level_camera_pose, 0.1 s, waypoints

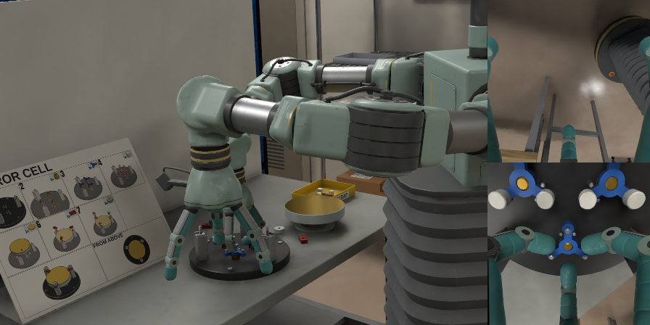R -54 599 1443, -1 100 0, 75 0 -66, 30, tips 0 -24 133, 20 11 132, -20 11 133. L -65 435 1008, 0 100 0, -2 0 100, 142, tips 0 82 147, 71 -41 147, -71 -41 147. Base. Camera 647, -2 27 96, 100 6 0
R486650611499600500575500434030t500500500i500500500m500500500 L484609502500600500498500600142t500500500i500500500m500500500 B500500500

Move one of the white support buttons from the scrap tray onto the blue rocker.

R486631611500600500576500435031i499499500m499499500 B500500501
